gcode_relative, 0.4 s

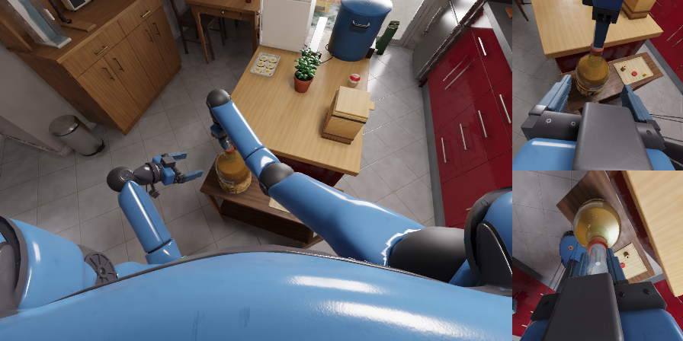R 590 95 1084, 0 0 -100, 69 -72 0, 33. L 470 224 1124, 53 -63 -57, -77 -64 0, 94. Camera 96 -2 1752, 47 -2 -88, -4 -100 0

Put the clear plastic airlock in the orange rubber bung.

T1 G91 G1 X0.1 Y0.0 Z-2.0 A-0.1 B-0.3 C0.0 S51.9
T2 G91 G1 X0.1 Y0.0 Z0.0
